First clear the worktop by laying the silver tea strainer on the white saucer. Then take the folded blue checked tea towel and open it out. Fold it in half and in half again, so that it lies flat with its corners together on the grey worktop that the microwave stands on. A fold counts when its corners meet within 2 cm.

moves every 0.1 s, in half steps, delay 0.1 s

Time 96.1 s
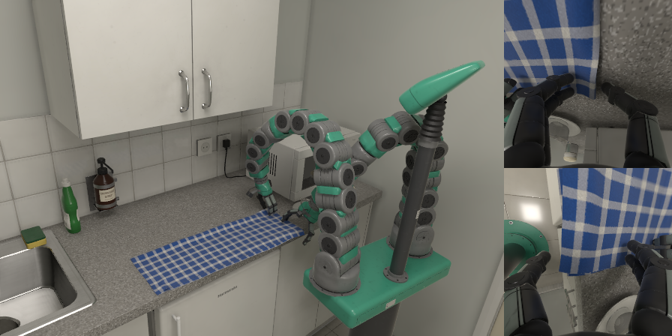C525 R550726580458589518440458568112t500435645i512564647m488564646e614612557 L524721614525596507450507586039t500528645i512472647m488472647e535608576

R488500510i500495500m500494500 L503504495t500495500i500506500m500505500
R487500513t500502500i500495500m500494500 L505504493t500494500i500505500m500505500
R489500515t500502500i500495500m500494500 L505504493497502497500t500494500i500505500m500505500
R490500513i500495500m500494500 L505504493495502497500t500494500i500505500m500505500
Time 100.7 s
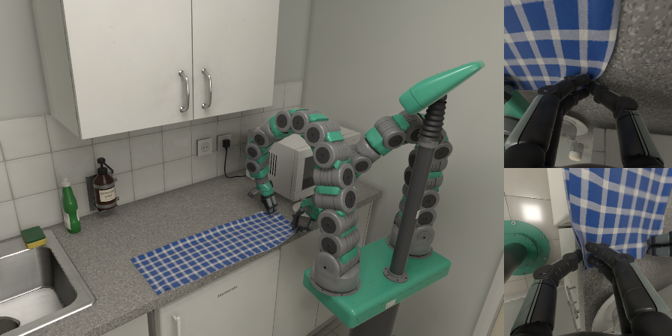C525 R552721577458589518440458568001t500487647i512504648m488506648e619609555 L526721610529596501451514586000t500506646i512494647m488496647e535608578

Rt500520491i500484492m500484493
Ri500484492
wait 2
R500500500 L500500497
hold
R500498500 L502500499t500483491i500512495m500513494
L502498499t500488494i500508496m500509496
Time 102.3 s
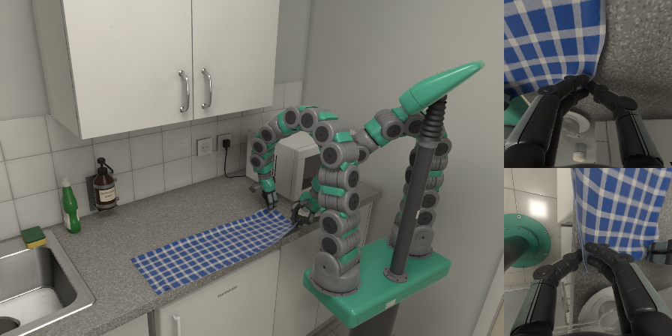C525 R551713579462592512429463560000t500487647i512504648m488505648e620603566 L525714611518598507456501590000t500506646i512494647m488495647e544602572

R495482504501488494500 L497480505509506511500
R498492501 L498490501
R498498501 L500496500
hold
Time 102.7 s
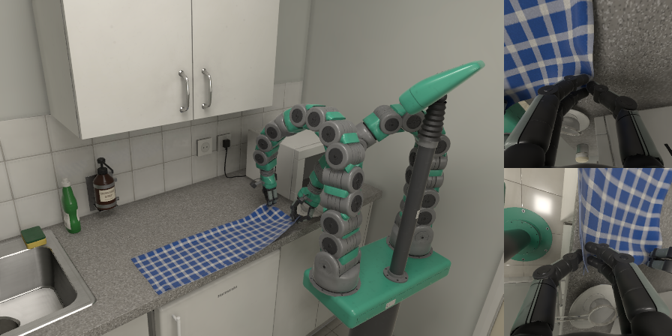C525 R550711579464593510425465556000t500487647i512504648m488505648e620601570 L525711612514598511458496591000t500506646i512494647m488495647e547600569

hold
R500490503502492499500 L500492503503508503500
R499480508503484497500e508488532 L498482507504516505500
R497466515506474495500 L496468514508526506500
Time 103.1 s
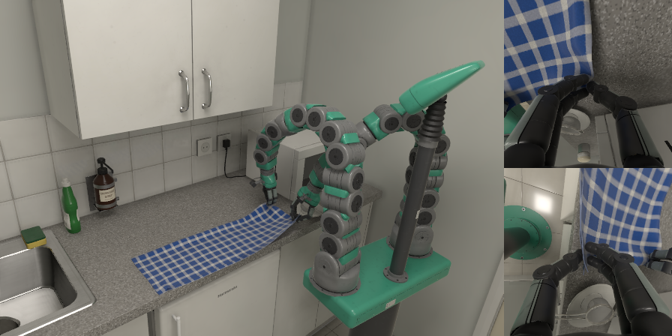C525 R550709580464593509422465552000t500487647i512504648m488505648e620600573 L524709612513599512464494593000t500506646i512494647m488495647e548599568

R494454521509462492500 L494454521513538510500
R493442526512452490500 L493440526516548513500
R493434529514446489500 L494432528517554514500
R494426531515446493500 L493426526517554517500t500490495m500508496e497472458
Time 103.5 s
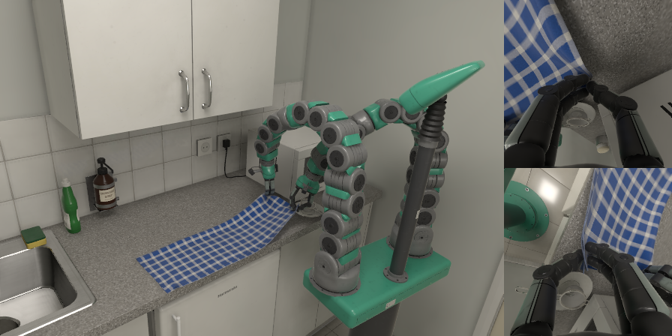C525 R549696586468595505407468519000t500487647i512504648m488504647e624595586 L523697618509598519498482598000t500506646i512494647m488495647e549594562

R496426529516450494500 L493422526517552517500t500488494i500509496m500510496
R494420528516452497500 L493420526516548520500t500487493i500510495m500511495
R495416525516454500500 L493418524518544522500t500485493i500511495m500512495
R493412524514458504500 L496416524518540522500t500484492i500513494m500513494
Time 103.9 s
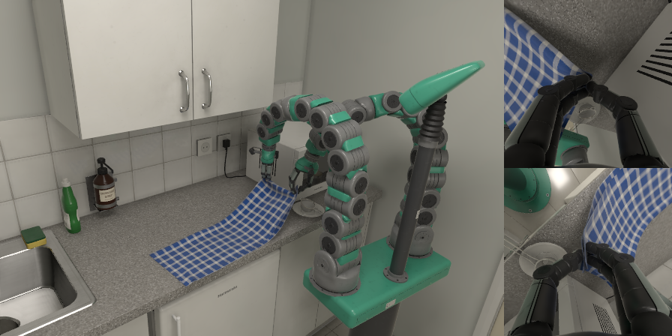C525 R548682591468595504406469485000t500487647i512504648m488504647e628592595 L522681623503596527533473591000t500505646i512493647m488495647e549589555

R495414522515460506500 L496414524516538523500t500483491i500514494m500514493
R497414521515464506500 L497414521516534523500
R495412519514468507500 L498414520516530523500
R497414518513474510500e528484518 L498414520513524523500
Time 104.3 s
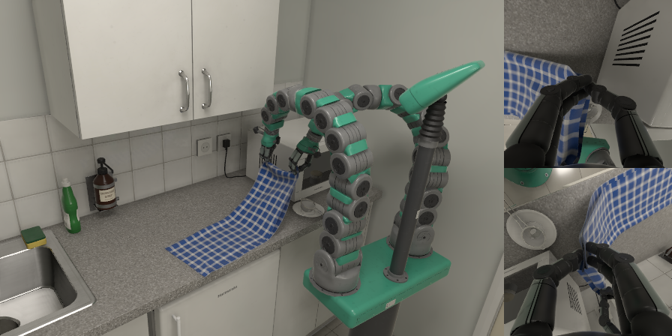C525 R547663596463593504416468456000t500487647i512504648m488504647e634588601 L521662628496592539560471574000t500503645i512498645m488495647e552584547

R497410518510480512500 L498412520513518523500t500488493i500507496m500512494
R501412517509484514500 L500412518515514521500t500486493i500508496m500513494e521482475
R500414516509486514500 L501416517514510520500t500486492i500509495m500514493e521484478
R499422514507490512500 L501426514512508518500
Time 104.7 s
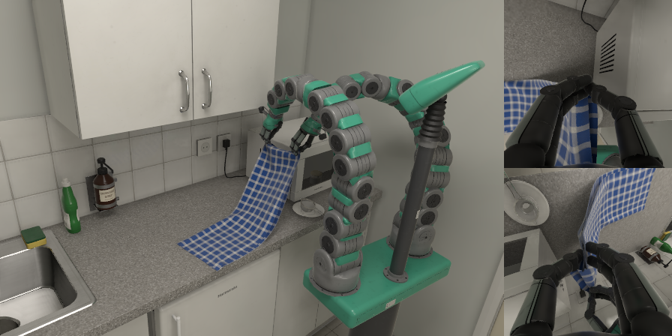C525 R547641601453588504428464440000t500488647i512504648m488504647e642584605 L520641632486586550575476562000t500502645i512498645m488495647e558579541

R499436511506492511500 L500434513510506515500
R500454510505494509500 L500452510507506512500t500488494i500507496m500512494
R499472506504496505500 L501472504506504508500t500490495i500506497m500511495
R498488501 L500488500t500491496i500505498m500510496
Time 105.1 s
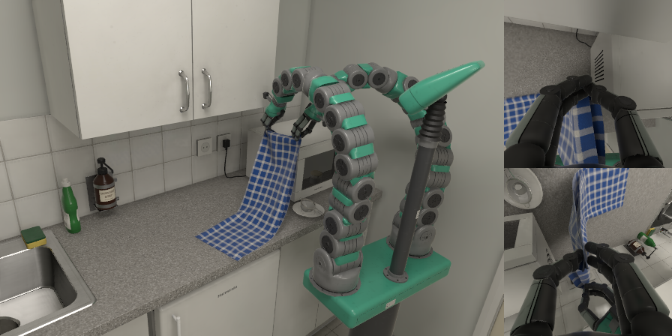C525 R547630603447585505433462436000t500488647i512504648m488504647e645581605 L520630635481581555579480557000t500502644i512498645m488495647e562577539

R500496500 Lt500494498i500503499m500508497
hold
L500500500t500494497
hold
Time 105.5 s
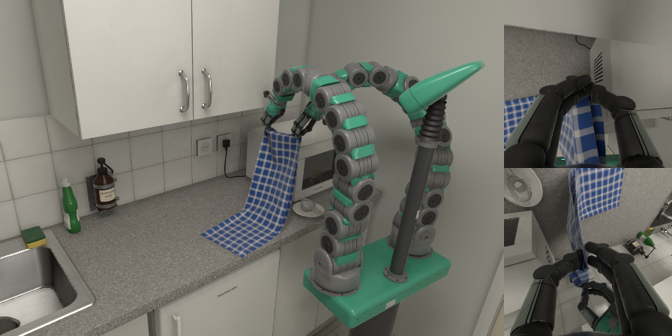C525 R547629603447585505433463436000t500488647i512504648m488504647e645581605 L520629635481581556579480557000t500502645i512497646m488495648e562577539

hold
hold
hold
hold
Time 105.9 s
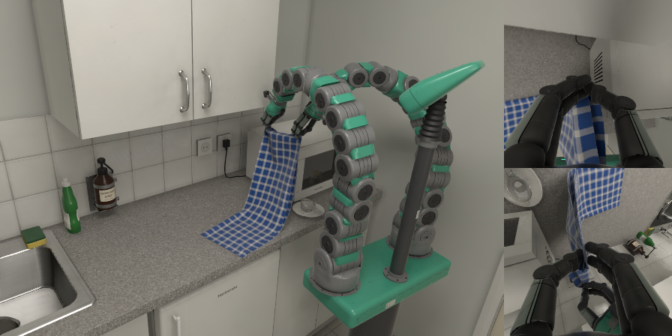C525 R547629603447585505433463436000t500488647i512504648m488504647e645581605 L520629635481581556579480557000t500502645i512497646m488495648e562577539

hold
R500500500500498500500
hold
hold
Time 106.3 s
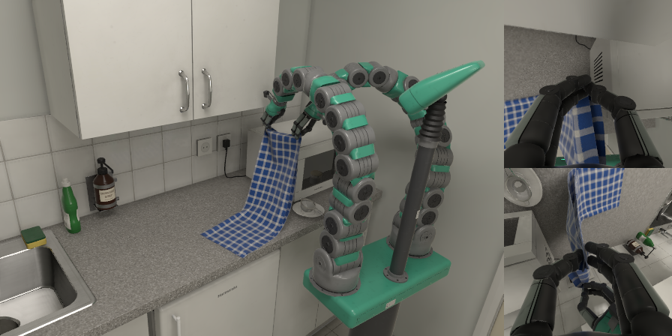C525 R547629603447585505434463435000t500488647i512504648m488504647e645581605 L520629635481581556579480557000t500502645i512497646m488495648e562577539

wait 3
R498508494500498500500 L496508495497500500500
R493520488499496498500 L490518488
R489534480499492496500 L481534474493500498500
R486548473499488493500 L475548463490500498500
